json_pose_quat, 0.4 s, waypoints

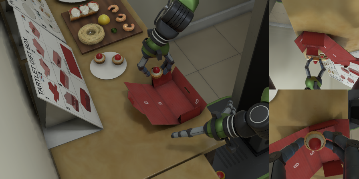R 356 -86 86, 0 -1 -100, -99 16 -1, 39, tips 0 -28 145, 12 27 146, -12 28 146. L 327 163 90, -2 -72 -70, 100 1 -4, 126, tips 0 103 127, 12 -102 129, -12 -101 129. Base. Camera 723 640 1014, -23 -58 -78, -90 44 -7
{"right": {"position": [0.356, -0.086, 0.086], "rotation": [0.002, 0.647, -0.763, 0.005], "gripper": 0.039, "thumb": [0.000, -0.028, 0.145], "index": [0.012, 0.027, 0.146], "middle": [-0.012, 0.028, 0.146]}, "left": {"position": [0.327, 0.163, 0.090], "rotation": [0.264, 0.642, 0.660, -0.286], "gripper": 0.126, "thumb": [0.000, 0.103, 0.127], "index": [0.012, -0.102, 0.129], "middle": [-0.012, -0.101, 0.129]}, "base": [0.000, 0.000, 0.000]}

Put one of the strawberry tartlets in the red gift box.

{"right": {"position": [0.329, 0.041, 0.070], "rotation": [0.003, 0.697, -0.717, 0.000], "gripper": 0.024, "thumb": [0.000, -0.022, 0.144], "index": [0.012, 0.023, 0.146], "middle": [-0.012, 0.023, 0.145]}, "left": {"index": [0.012, -0.102, 0.128], "middle": [-0.012, -0.102, 0.128]}}
